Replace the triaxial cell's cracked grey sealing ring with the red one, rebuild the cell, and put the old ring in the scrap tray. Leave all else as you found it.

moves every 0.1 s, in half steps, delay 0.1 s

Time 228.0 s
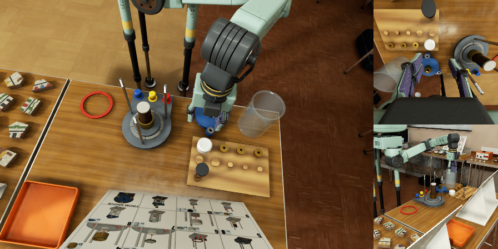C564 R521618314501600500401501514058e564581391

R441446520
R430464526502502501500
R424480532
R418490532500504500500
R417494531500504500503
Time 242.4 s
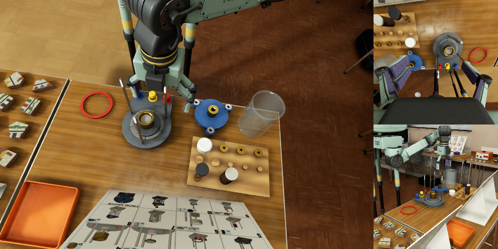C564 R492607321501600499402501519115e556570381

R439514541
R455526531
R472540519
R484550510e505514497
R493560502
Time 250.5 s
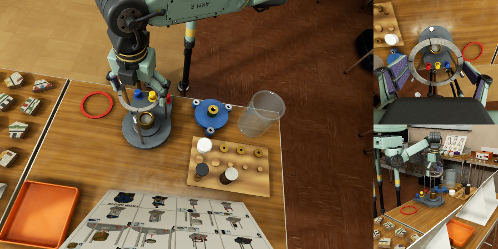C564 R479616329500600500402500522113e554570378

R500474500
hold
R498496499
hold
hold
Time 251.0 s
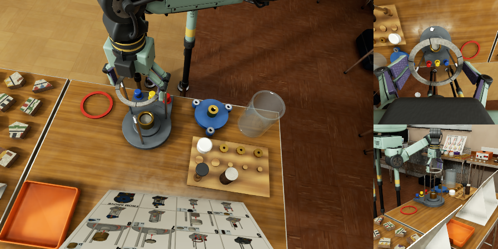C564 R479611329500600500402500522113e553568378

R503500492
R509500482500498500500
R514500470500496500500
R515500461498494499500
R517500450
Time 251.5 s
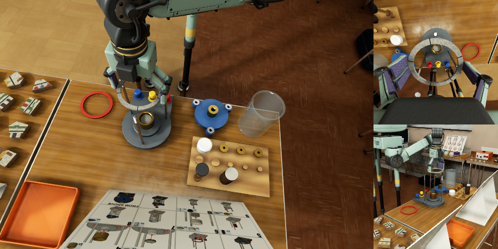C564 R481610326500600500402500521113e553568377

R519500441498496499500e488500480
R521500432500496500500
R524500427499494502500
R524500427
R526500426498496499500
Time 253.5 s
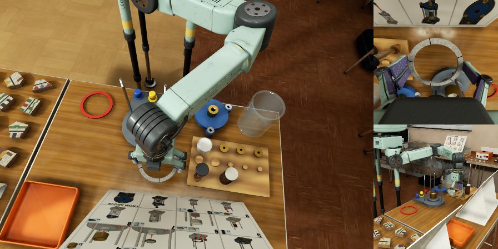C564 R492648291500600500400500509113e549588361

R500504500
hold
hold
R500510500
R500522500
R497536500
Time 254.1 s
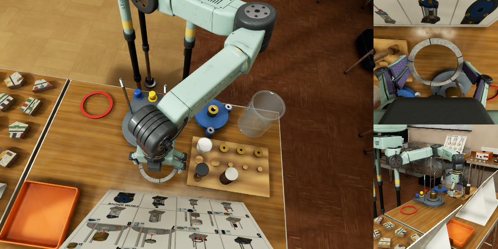C564 R492650291500600500400500509113e549589361

R496546499
R498554499
R500556500
R500550500
R500540500
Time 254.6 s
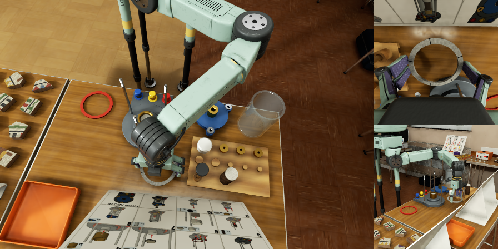C564 R492663291500600500400500509113e550595360

R500528500
R500520500
R500514500
R500514500
R500512500
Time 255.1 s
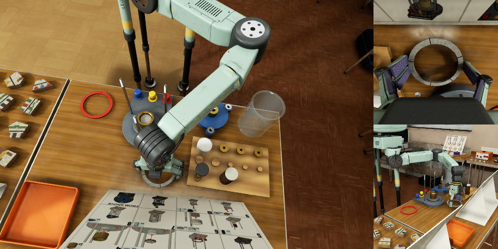C564 R492670291500600500400500509113e550598360

R500512500
hold
hold
hold
R500502500500500500514
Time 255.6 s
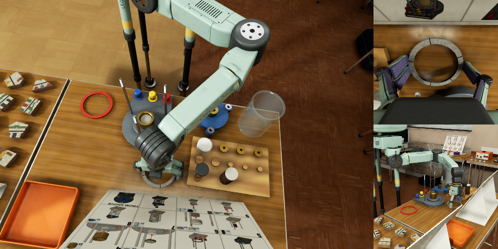C564 R492672291500600500400500509113e550599360

hold
R502500501
hold
hold
hold
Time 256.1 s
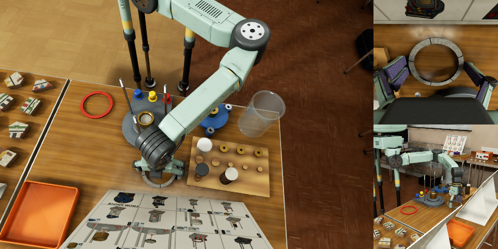C564 R492672291500600500400500509120e550599360

R500488500
R499474502500502500500
R500460500
R501450498500502500500
R500434500500502500500
R499422502
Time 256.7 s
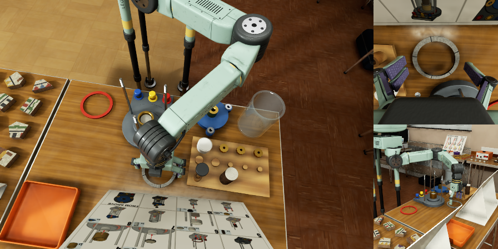C564 R492664291500600500400500510120e550596360

R499410502500502500500
R500404500
R501400498500504500500
R500398497
R500398497
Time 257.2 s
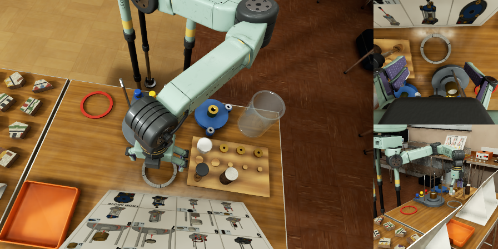C564 R492641291500600499401500512120e549584362

R500400497501502498500
R493406505501504498500
R485420516
R465442534502502501500
R449468551502502501500
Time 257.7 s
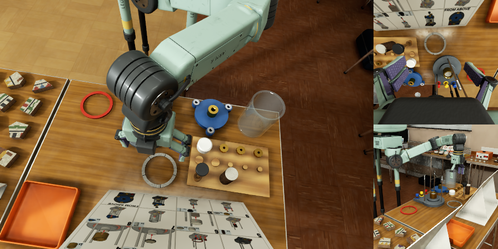C564 R490616293501600499401501514120e545573363

R435484563500502500500
R427492572500502500500e494476508
R427494572
R428494571502504501500
R427496572e486500486
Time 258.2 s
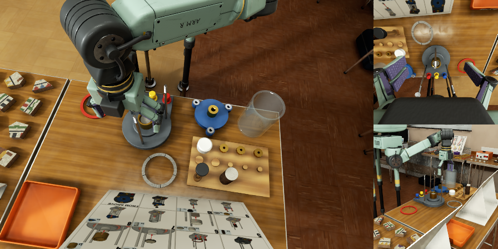C564 R474610309501600499401501516120e543566365

R428500571e484512475
R427502572502502501500
R428504571
R428510571502504501500e468502470
R427516572e462516457
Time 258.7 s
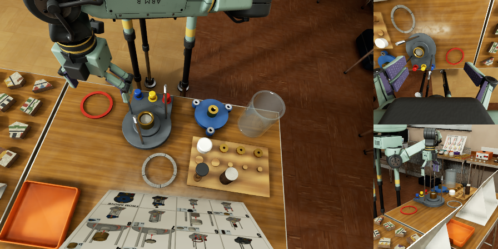C564 R456610327500600499402501518120e538565360

R428518571502502501500
R432520569502502501500e451508459
R437524563e449520452
R443536552502504501500
R463556534
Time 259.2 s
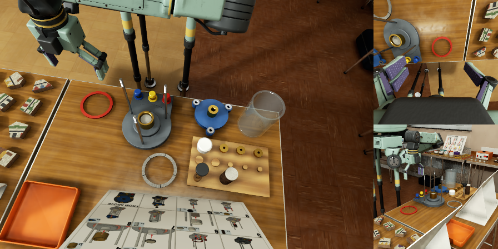C564 R437615346500600499402501520120e526568349

R479576519
R492590507502502501500
R500596500
R500594500
R500588500
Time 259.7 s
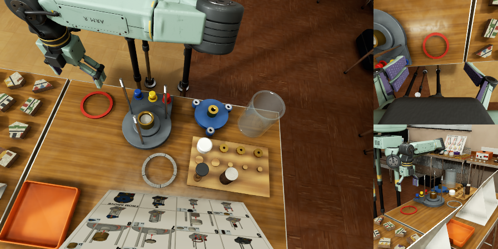C564 R432635351501600500403501522120e522575343

R500574500
R500560500
R500542500
R501530498
R501516498
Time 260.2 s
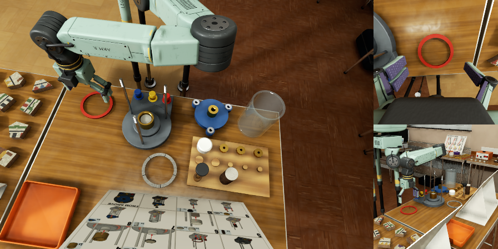C564 R432653351500600500403500522120e521583340

hold
hold
Re498490503
Re497468508
Re492446514
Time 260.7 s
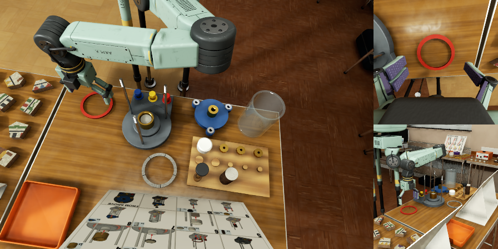C564 R432655351500600500403500522120e521583340

Re489438517
Re488440518
Re490458515
hold
hold
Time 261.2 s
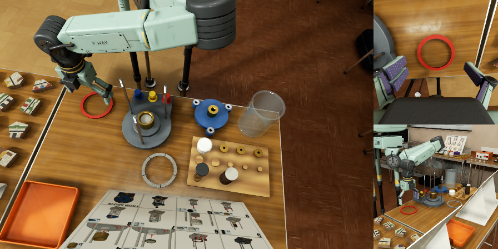C564 R432655351500600500403500522120e519570344

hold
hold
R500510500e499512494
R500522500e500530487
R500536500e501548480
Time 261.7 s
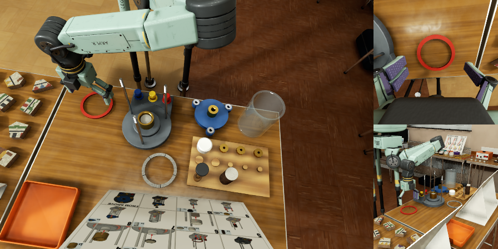C564 R432657350500600500403500522120e519570344

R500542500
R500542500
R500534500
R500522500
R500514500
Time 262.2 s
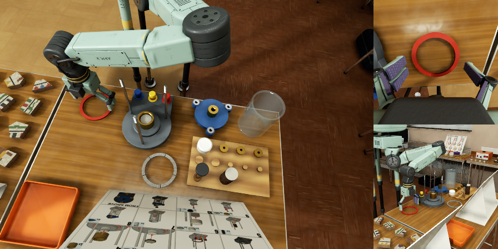C564 R432666350500600500403500522120e518579340

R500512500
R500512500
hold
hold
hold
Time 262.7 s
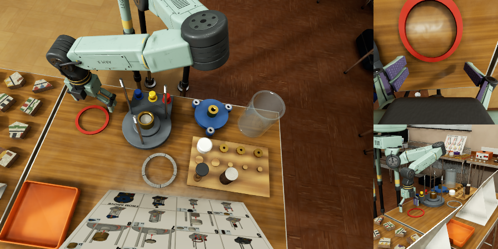C564 R432669350500600500403500522120e517580339

R499500492
R498500480
R497500472
R496498466
R497498462
R497498462
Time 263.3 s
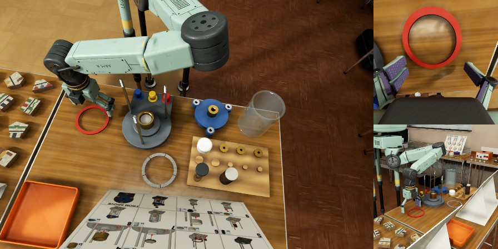C564 R432669346500600500403500522120e518581339

R496500466
R497500472
R498502480
R498504486
R499506489
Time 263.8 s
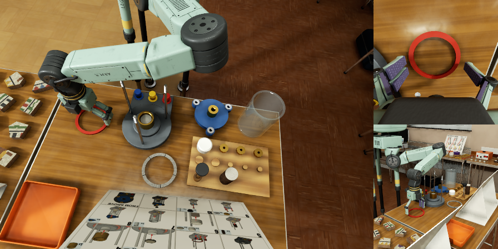C564 R431669337500600500403500522120e517582339

R499506492
hold
hold
R500500500
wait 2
R501504498
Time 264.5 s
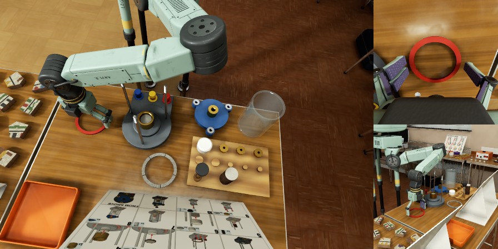C564 R431670336500600500403500522120e517583338

R501510498
R500514497
R498512499
R500506500
hold
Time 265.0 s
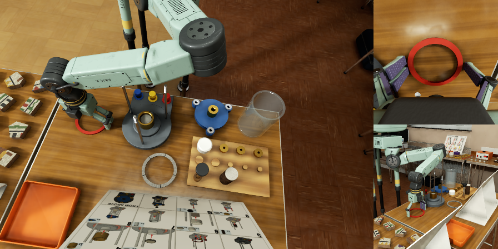C564 R431672335500600500403500522120e517584338

hold
R501500498500500500489
hold
hold
hold
R500502500
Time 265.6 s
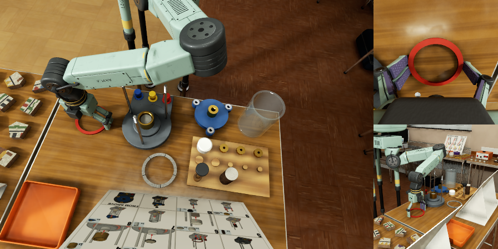C564 R431672335500600500403500522114e517584338

hold
R500502500500500500494
hold
hold
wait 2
R500494500
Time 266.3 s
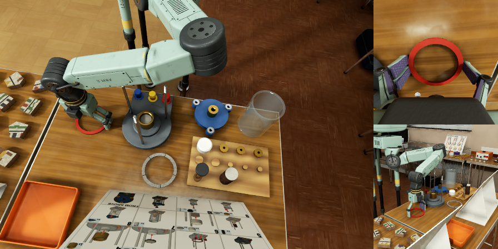C564 R431672335500600500403500522113e517584338

R500484500
R500476500
R500474500
R500476500
R502478501
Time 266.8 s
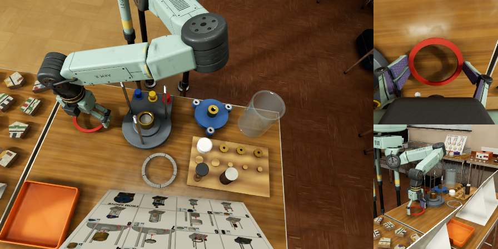C564 R431667335500600500403500522113e518582339

R500486503
hold
hold
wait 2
R500490500
R500478500
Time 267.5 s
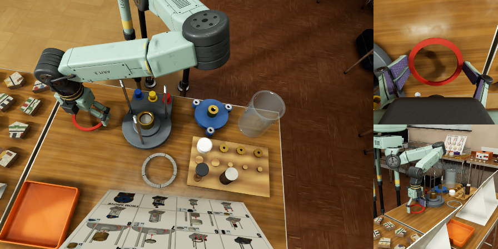C564 R431665335500600500403500522113e518580340

R500462500
R497450500
R498434499e507484511
R500420497e511500506
R502412497
